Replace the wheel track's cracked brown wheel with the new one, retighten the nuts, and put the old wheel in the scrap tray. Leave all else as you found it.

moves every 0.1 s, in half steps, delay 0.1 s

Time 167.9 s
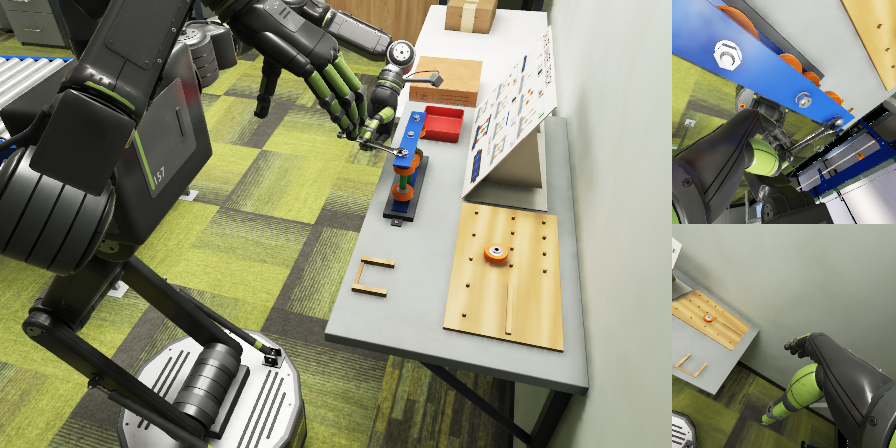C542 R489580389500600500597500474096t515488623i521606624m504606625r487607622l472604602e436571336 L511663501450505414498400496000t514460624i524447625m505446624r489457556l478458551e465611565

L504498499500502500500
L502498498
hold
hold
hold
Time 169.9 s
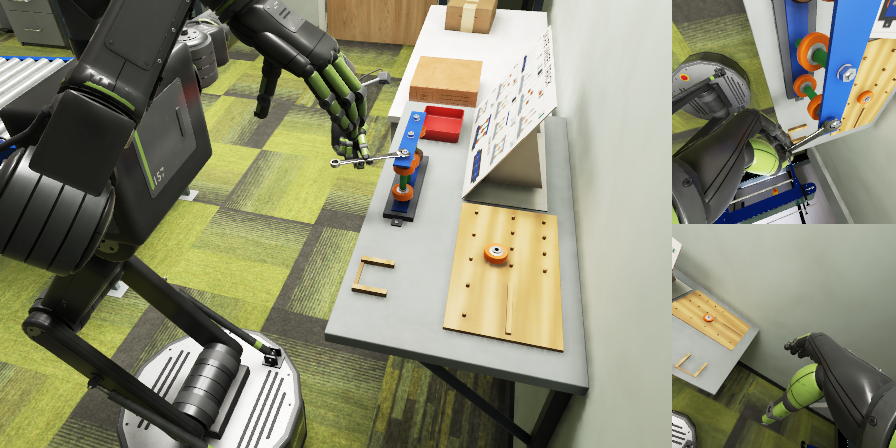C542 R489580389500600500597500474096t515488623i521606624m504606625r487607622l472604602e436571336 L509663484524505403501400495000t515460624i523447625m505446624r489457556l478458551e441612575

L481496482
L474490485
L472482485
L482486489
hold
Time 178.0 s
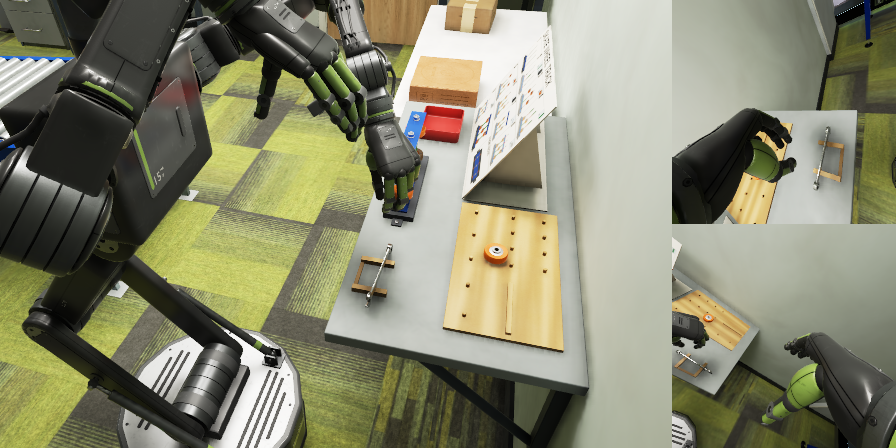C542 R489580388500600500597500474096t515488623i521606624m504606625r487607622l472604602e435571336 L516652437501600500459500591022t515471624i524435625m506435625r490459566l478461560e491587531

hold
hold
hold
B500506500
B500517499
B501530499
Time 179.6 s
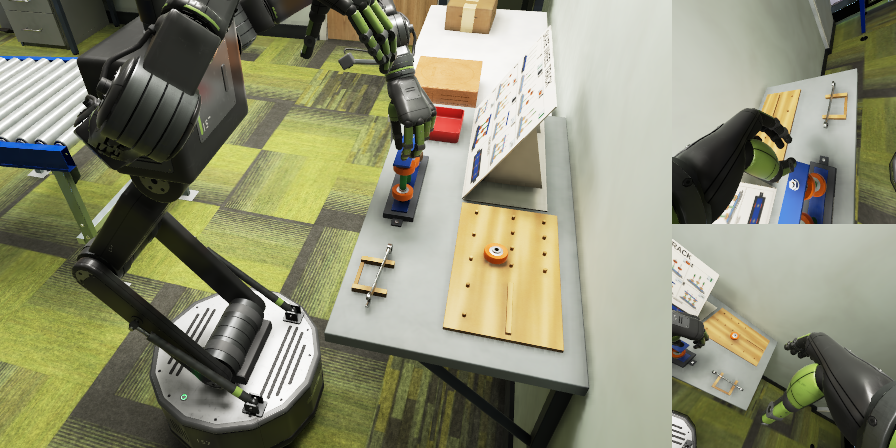C542 R500580429500600500596500473096t515488623i521606624m504606625r487607622l472604602e446571376 L529652477500600500460500592022t515472624i524435625m506435625r490459566l478461560e504587571

hold
hold
hold
hold
hold
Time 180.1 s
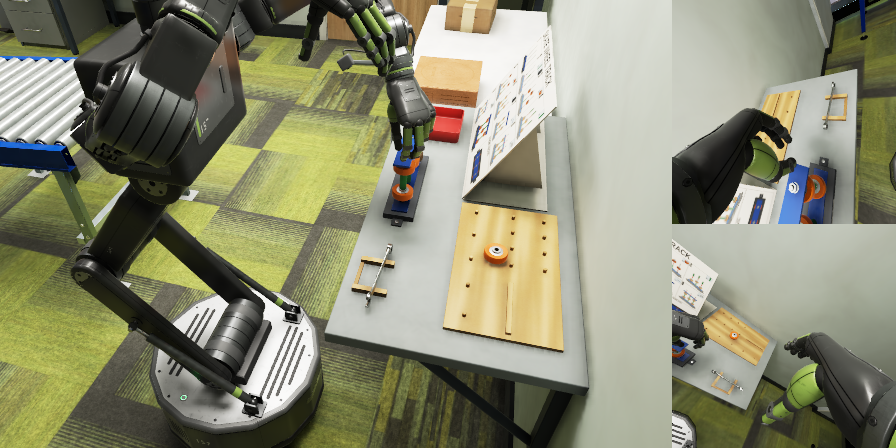C542 R500580428500600500596500473096t515488623i521606624m504606625r487607622l472604602e446571376 L528652476500600500460500592022t515471624i524435625m506435625r490459566l478461560e504587571

hold
hold
Lt500501500i500498501
Lt500510502i499488503m500506496
Lt500524502i497474502m499520477
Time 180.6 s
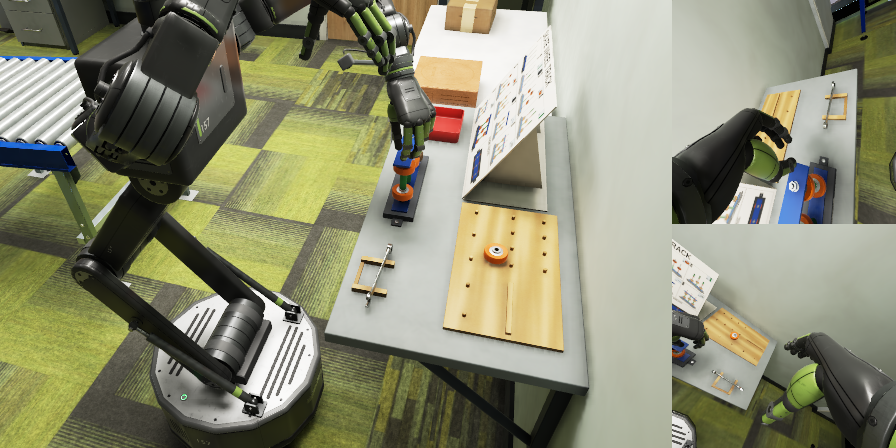C542 R500580428500600500596500473096t515488623i521606624m504606625r487607622l472604602e446571376 L528652476500600500460500592022t515472624i524434625m506435625r490459566l478461560e504587572

Lt500534499i494467498m500522459
Lt501531497i495473496m500513462
Li494485496m501501476
Lt500508498m501499489
Lm500499494
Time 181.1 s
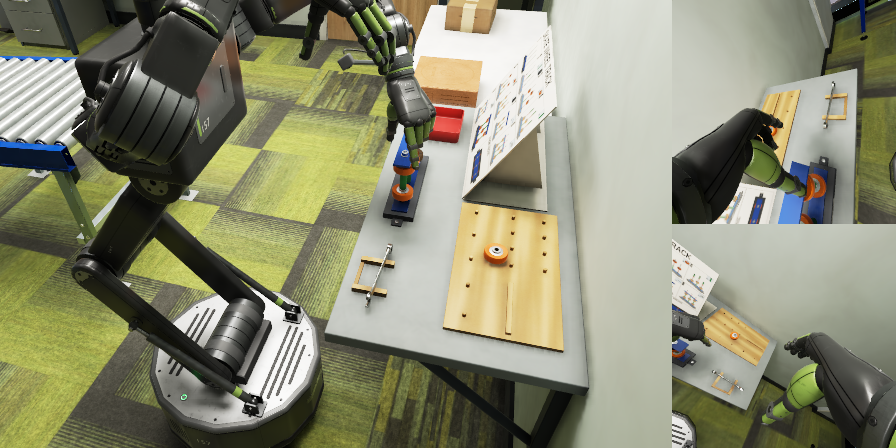C542 R500580428500600500596500473096t515488623i521606624m504606625r487607622l472604602e446571376 L528652476500600500460500592069t515510624i517395624m506457580r490459566l478461560e504587572

Lm500500497
L498498502500502500500t500497501i500503501
L499500504500522500500t500489501i500512501
L501502508500550500500t500489501i500512501
L502506512500564500500t500488500i500510497
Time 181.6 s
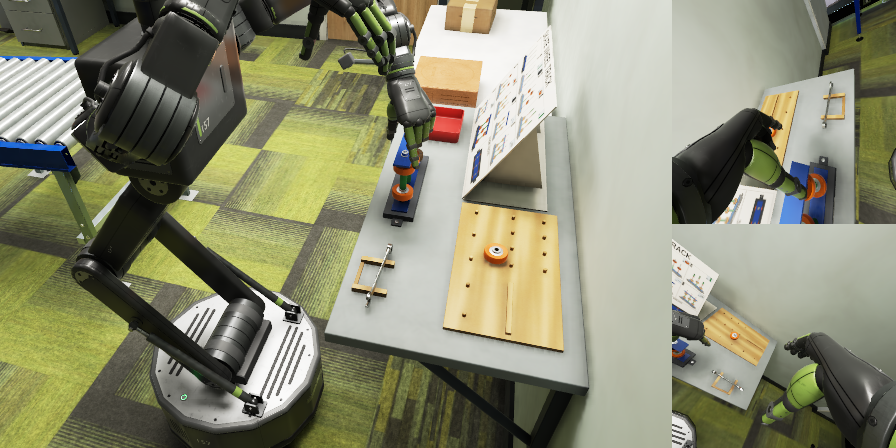C542 R500580428500600500596500473096t515488623i521606624m504606625r487607622l472604602e446571376 L528652477500600500466500594064t515508624i515401626m506456574r490459566l478461560e504588572

L502506514500572500500t500491496i500509489
L501506516500580500500t500489489i501512482
L501508516500590500500t501488483i501510485
L503510519500598500500t501490486i501510493
L503514519500606500500t501488492i501510499e528526428
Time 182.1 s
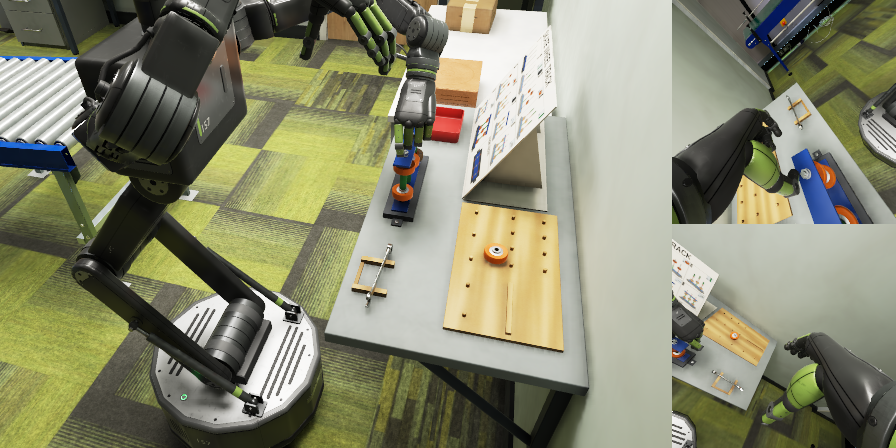C542 R500580428500600500596500473096t515488623i521606624m504606625r487607622l472604602e446571376 L529654481500600501535499594034t516488615i516422609m506456574r490459566l478461560e508602569

L501516520500608500500t501490497i501511500e525516419
L499518520500608498500t501489499i501505500e522512414
L500518522500610498500t500498500i500502499e516512417
L500516522502600498500t500495498i501509496m500500498r500500498l501499498e513506423
L500508512502560498500t500501500i500502500m500500501r500501500l501500500e506498452
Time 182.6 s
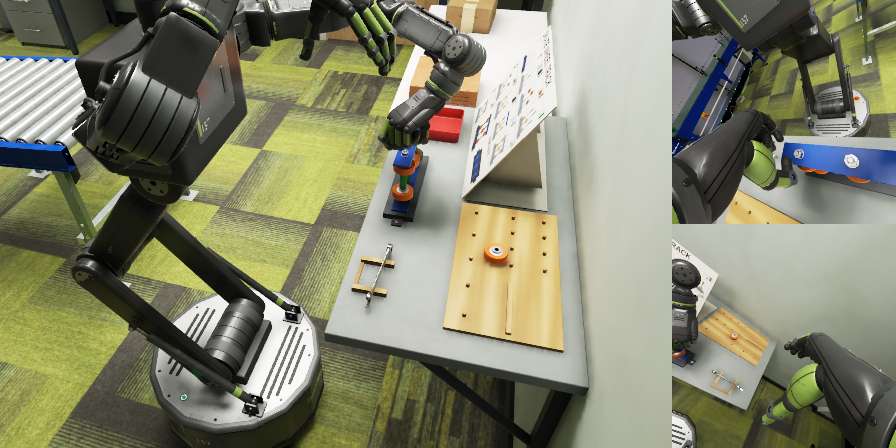C542 R500580428500600500596500473096t515488623i521606624m504606625r487607622l472604602e446571376 L530658486500600499598500521013t517473606i517433608m506457574r490459566l478461560e514607549

Lt501498500i500500501m500500501
L499500504t501496499i501503499m500499500r500500499l500501500
L499498504502500498500t501488496i502511495m500500497r500500497l500500498
Lt500500501i500498501m500500501r500499500l500499500
L498500500m500500501r500500501l500500501
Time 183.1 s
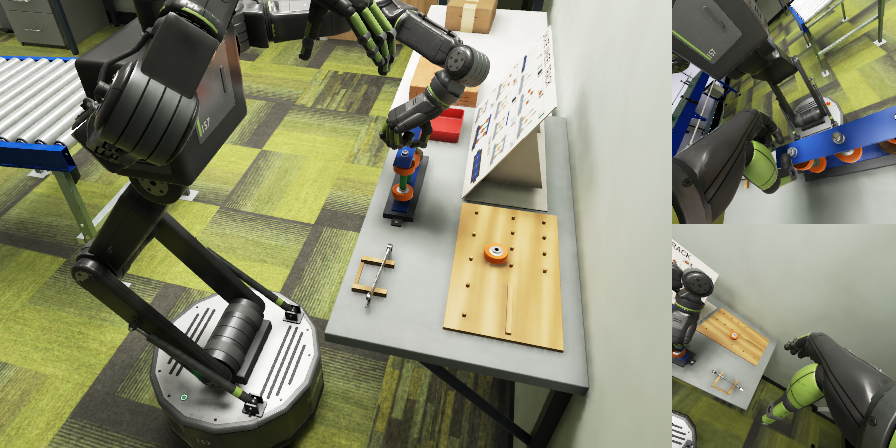C542 R500580428500600500596500473096t515488623i521606624m504606625r487607622l472604602e446571376 L530660488500600500600500495004t518468605i519441605m506456573r490460565l479461559e515607544

L498510500m500500502r500500502
L498520502
L497520504t500501500
L497514504t500495500i500505500
L498506502
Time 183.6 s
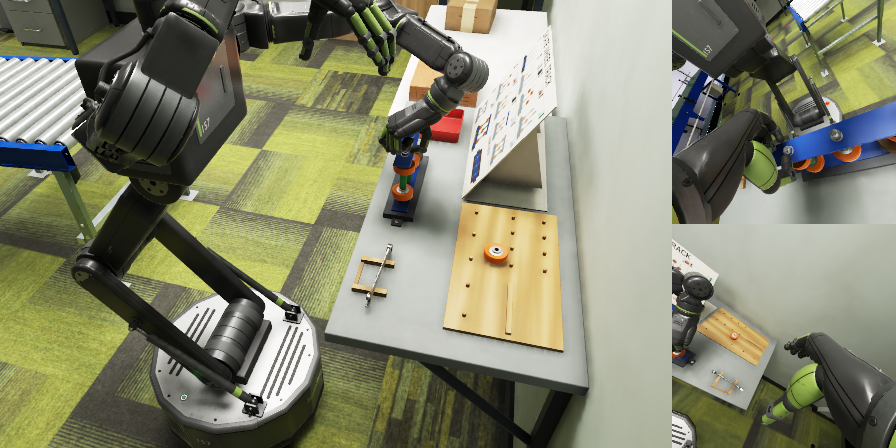C542 R500580428500600500596500473096t515488623i521606624m504606625r487607622l472604602e446571376 L530663488500600500600500495010t518471607i518435608m506457574r490460566l479461560e515609544

Li500505500
Lt500501499i500501499
Lt500499498i500502498m500500498r500500499l500499499
Lt501496497i501504497m500500497r500500497l501500497
Lt501494497i501506497m500500497l501500497
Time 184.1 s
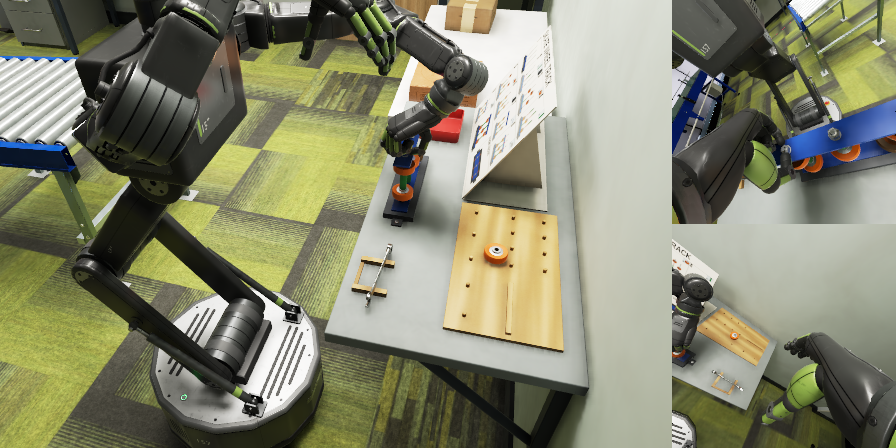C542 R500580428500600500596500473096t515488623i521606624m504606625r487607622l472604602e446571376 L530664488500600500600500495005t518468606i518440607m506457573r490460566l478461559e515610544

Lm500500497r500500497l501499497
Lt501493497i501505498m500500497r500500497l501499497
Lm500500497r500500497
L498500502500490500500t500493497m500500497r500500497l500500498
L498500500500450500500i501506498m500500497r500500497l500500498
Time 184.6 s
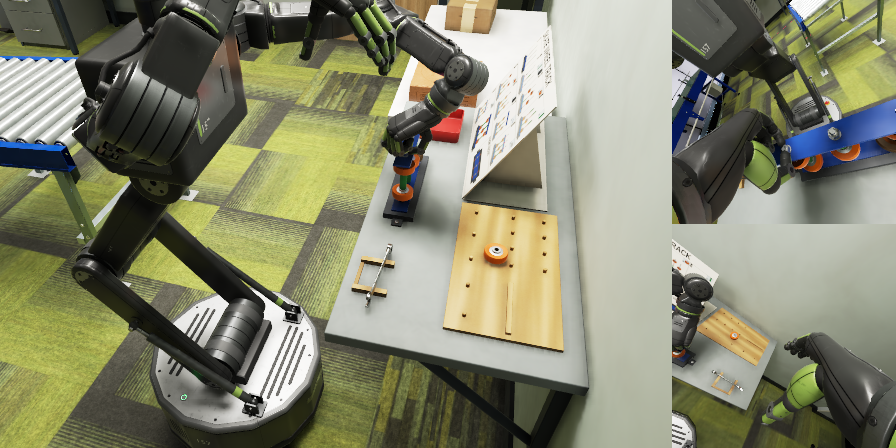C542 R500580428500600500596500473096t515488623i521606624m504606625r487607622l472604602e446571376 L530664488500600500600500496002t518466606i519442606m506457568r490460561l479460554e515610544

L500500500500410500500m500500497l500500498e490506573
L500500502498390500500m500500497r500499498l500499498
Re502500502 L500500502498388500500e473496601
L500502502500386500500
L500502502500388500500m500499499r499499499l500499499e463486589
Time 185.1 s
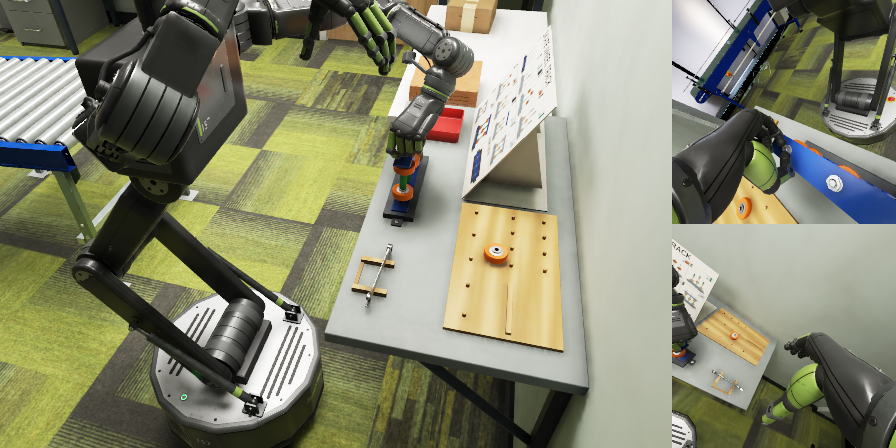C542 R500580428500600500596500473096t515488623i521606624m504606625r487607622l472604602e446571376 L531664488500600500569499573002t517466606i519443607m506457564r490459557l479459552e511610562

L500502502498398500500
L498502502498408500500e469460552
L498502502500418500500m500499499r500499499
L496502501500426500500
L496502501500432500500
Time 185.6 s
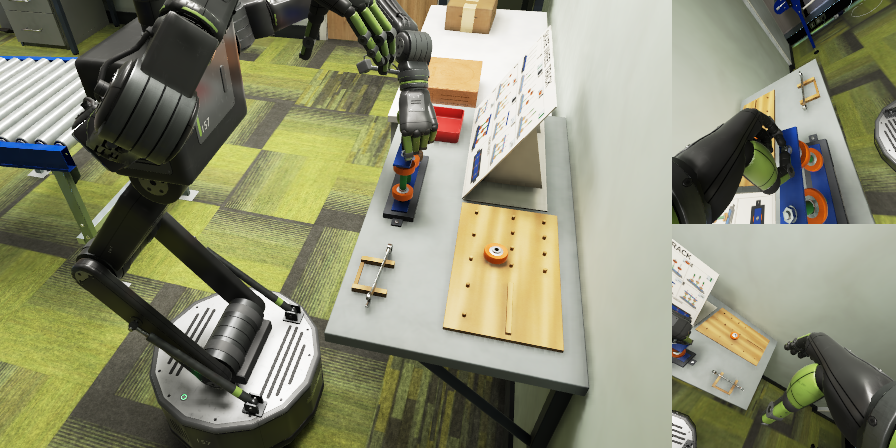C542 R500580428500600500596500473096t515488623i521606624m504606625r487607622l472604602e446571376 L532664488500600501489499599002t517466606i519442607m506455563r490458556l478458551e503602579

L496502501500434500500e493480507
L494502501500432500500e499508504
L494502501500428500500e507526497
L494502501500426498500
L496502499500416498500
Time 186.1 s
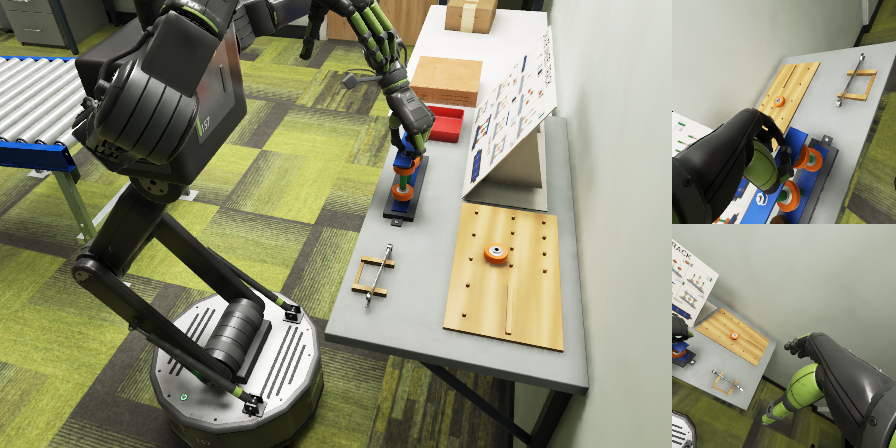C542 R500580428500600500596500473096t515488623i521606624m504606625r487607622l472604602e446571376 L532664489499600500431499573002t517466606i519442607m506455563r490458556l478458551e502600581

L496502499500404500500
L494502499500394500500e540492415
L494502499502390498500
L494502499502388498500
L494502497502388500500e529500395
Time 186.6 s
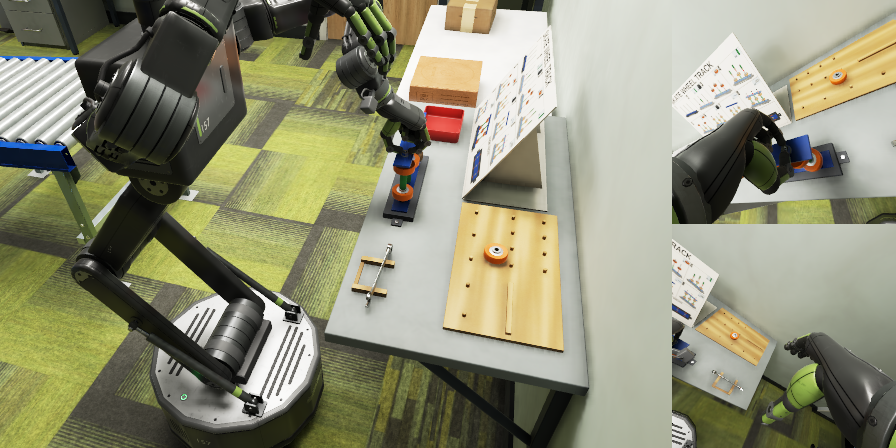C542 R500580428500600500596500473096t515488623i521606624m504606625r487607622l472604602e446571377 L531664490500600500401500489002t517466606i519442607m506455563r490458556l478458551e510600565

L494502497502388500500e516468389
L494502497502388500500t502494498i501507496r500499500e503444395
L494502499502388500500e490434399
L494502499502390500500t502496499i501506497e486448413
L496500499500424498500t500498499i500503499
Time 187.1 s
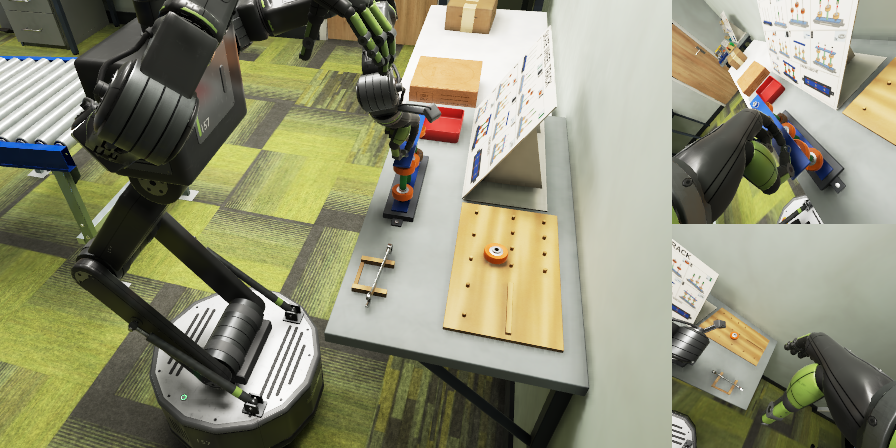C542 R500580428500600500596500473096t515488623i521606624m504606625r487607622l472604602e446571376 L530664489500600500459500409002t517465605i519442607m506455563r490457556l478458551e513590538

L498500500500468500500t499501500i500499500r500501500e498496477
Lt499503501i500497500
L498500502500500500500t499506501i500495500
hold
Lt500502500i499497500m500501504r500501502l500501501
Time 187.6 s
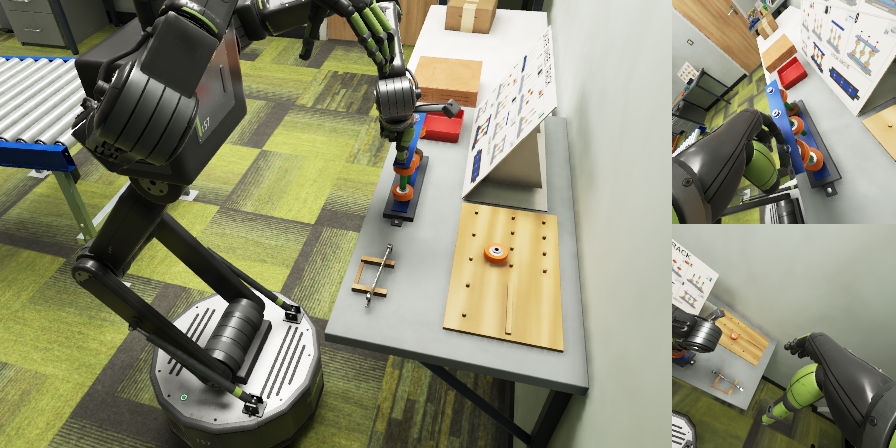C542 R500580428500600500596500473096t515488623i521606624m504606625r487607622l472604602e446571376 L530664489500600500482500402008t517470606i518438607m506455563r490458556l478458551e511587531

Lm500501506r500501506l501502505
L500498502500504500500t501500500m500500506r500501506l500501504
L500498502500540500500i500499500m500500506r500501503l500501503
L501498504500584500500m500500505r500500502l500500502
L501498504500608500500m500501504r500500502e491470555
